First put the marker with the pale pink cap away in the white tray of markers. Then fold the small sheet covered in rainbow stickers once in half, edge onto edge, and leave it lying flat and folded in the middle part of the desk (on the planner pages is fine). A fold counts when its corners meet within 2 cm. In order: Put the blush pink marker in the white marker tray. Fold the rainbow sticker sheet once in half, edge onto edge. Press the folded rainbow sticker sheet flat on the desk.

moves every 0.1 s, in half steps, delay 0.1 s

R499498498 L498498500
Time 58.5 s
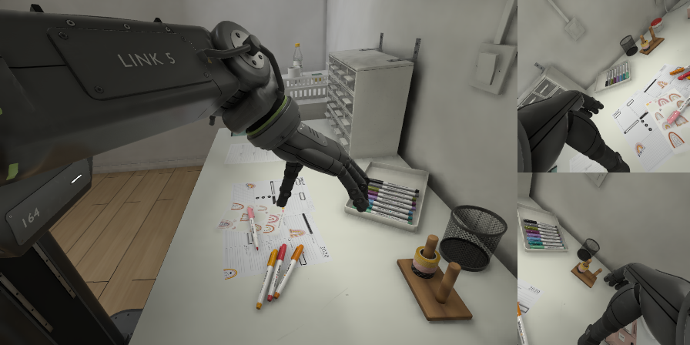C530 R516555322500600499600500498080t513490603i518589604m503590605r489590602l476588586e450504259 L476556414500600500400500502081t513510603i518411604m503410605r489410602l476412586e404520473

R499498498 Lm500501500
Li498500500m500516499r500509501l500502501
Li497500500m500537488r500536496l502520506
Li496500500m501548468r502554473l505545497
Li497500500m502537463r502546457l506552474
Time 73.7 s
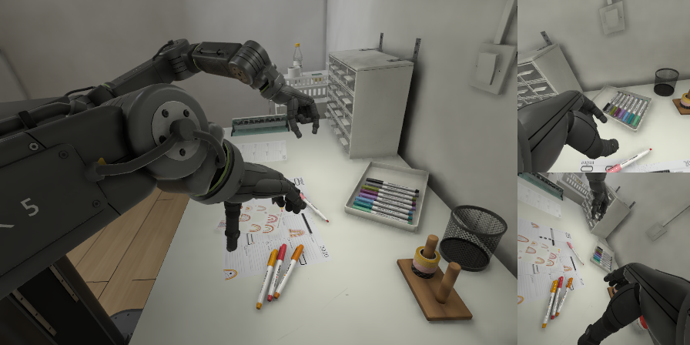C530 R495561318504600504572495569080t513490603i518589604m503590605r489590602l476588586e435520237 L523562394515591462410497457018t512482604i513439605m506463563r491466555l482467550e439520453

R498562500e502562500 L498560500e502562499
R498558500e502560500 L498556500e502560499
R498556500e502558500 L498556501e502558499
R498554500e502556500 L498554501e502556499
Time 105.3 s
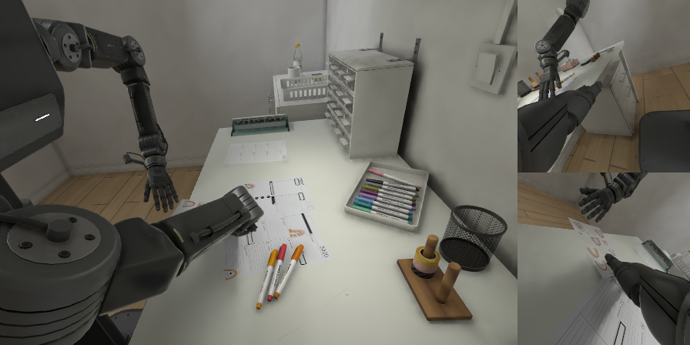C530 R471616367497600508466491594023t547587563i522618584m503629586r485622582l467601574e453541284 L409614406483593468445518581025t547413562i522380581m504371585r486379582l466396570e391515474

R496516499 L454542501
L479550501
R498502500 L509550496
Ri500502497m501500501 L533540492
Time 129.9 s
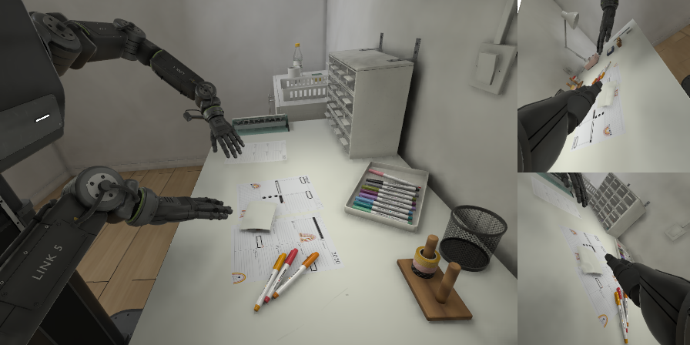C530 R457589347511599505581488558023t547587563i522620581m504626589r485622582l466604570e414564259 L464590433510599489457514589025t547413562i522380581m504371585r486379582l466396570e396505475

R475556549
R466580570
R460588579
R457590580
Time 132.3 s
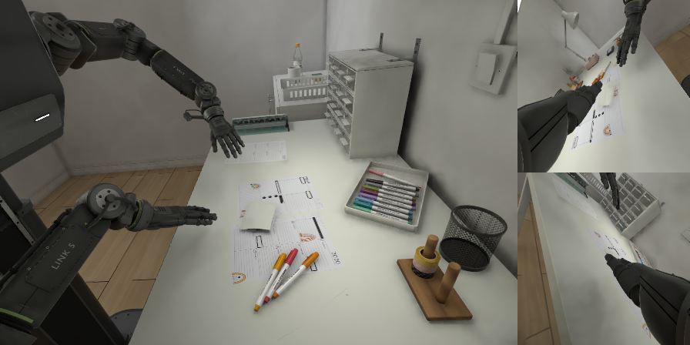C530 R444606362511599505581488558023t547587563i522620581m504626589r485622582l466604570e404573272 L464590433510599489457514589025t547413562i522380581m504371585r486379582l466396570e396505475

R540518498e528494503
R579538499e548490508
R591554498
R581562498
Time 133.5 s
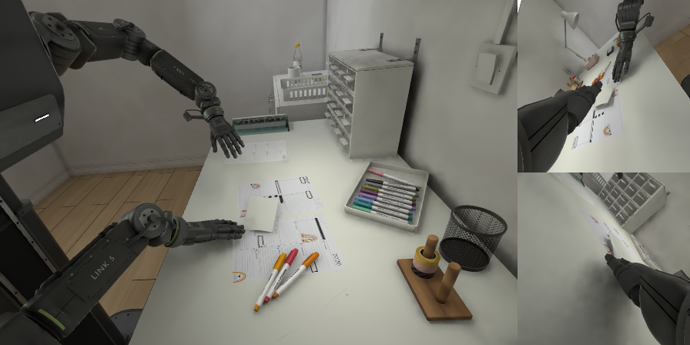C530 R459618362512599505581487558024t547587563i522620581m504628587r485622582l466604570e411572275 L464590433510599489457514589025t547413562i522380581m504371585r486379582l466396570e396505475

R480438481m500501499
R468430465m500500499
R467444467e495490462
Rm500501499
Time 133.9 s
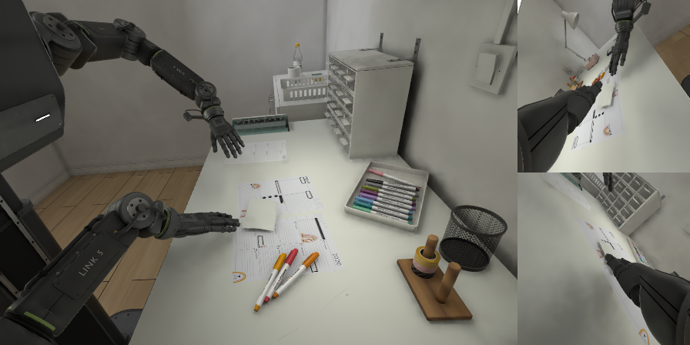C530 R456609359512599505581487558023t547587563i522620581m504627589r485622582l466604570e411571272 L464590433510599489457514589025t547413562i522380581m504371585r486379582l466396570e396504475

R488486489m500501499
hold
Rm500502497
Rm500501498
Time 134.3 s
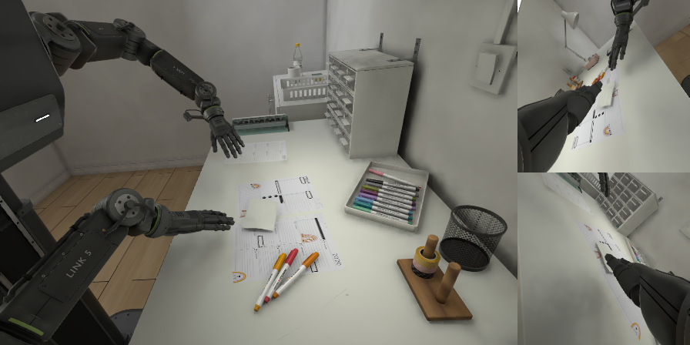C530 R455607358511599505581488558024t547587563i522620581m504627588r485622582l466604570e410570269 L464590433510599489457514589025t547413562i522380581m504371585r486379582l466396570e396505475

R497496495m500501499
R497478479m500501499
R496456460m500501499
R493436445m500502497
R493428438m500501498
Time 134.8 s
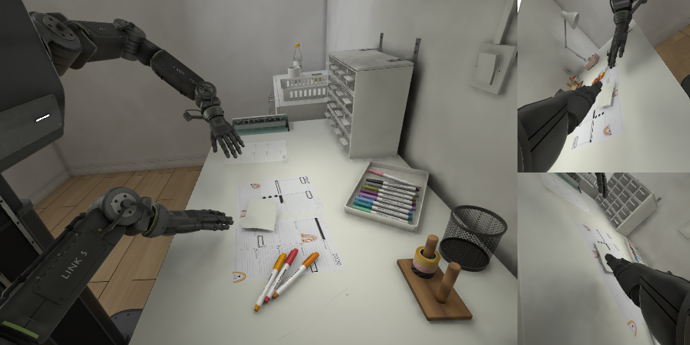C530 R454604355511599505581488558024t547587563i522620581m504627588r485622582l466604570e410569266 L464590433510599489457514589025t547413562i522380581m504371585r486379582l466396570e396505475

R493424436m500501499
R493428438m500500499
R493446455
Rm500501498
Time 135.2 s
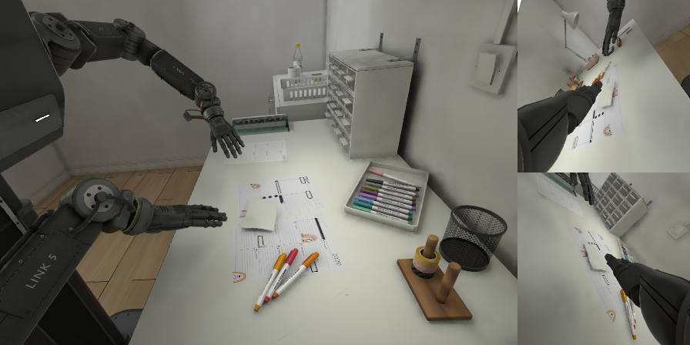C530 R454593346512599505581487558024t547587563i522620581m504627588r485622582l466604570e411565257 L464590433510599489457514589025t547413562i522380581m504371585r486379582l466396570e396505475

Rm500502497
Rm500502498
hold
hold
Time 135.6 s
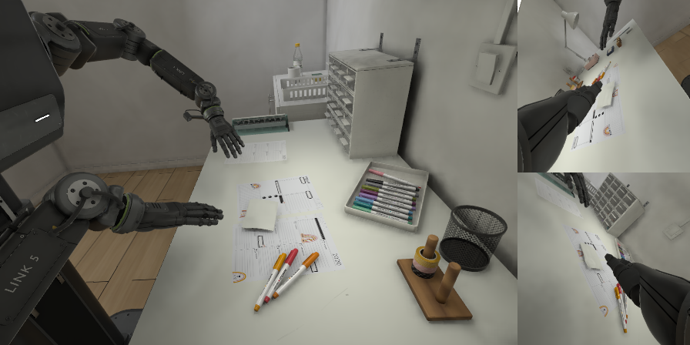C530 R453589343511599505581488558024t547587563i522620581m504628586r485622582l466604570e411563255 L464590433510599489457514589025t547413562i522380581m504371585r486379582l466396570e396505475

hold
hold
hold
hold
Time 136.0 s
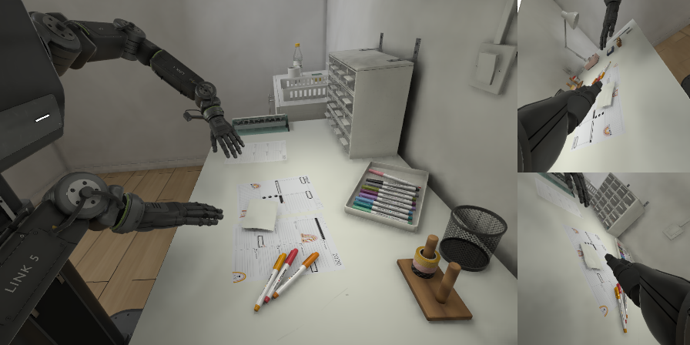C530 R453589343511599505581488558024t547587563i522620581m504629585r485622582l466604570e411563255 L464590433510599489457514589025t547413562i522380581m504371585r486379582l466396570e396505475

hold
hold
hold
hold
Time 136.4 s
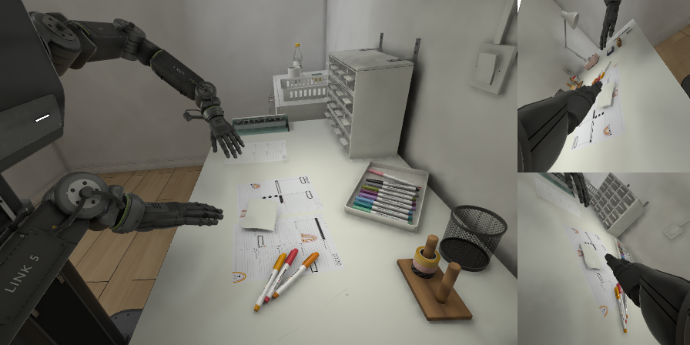C530 R453589343511599505581488558024t547587563i522620581m504629585r485622582l466604570e411563255 L464590433510599489457514589025t547413562i522380581m504371585r486379582l466396570e396505475

done
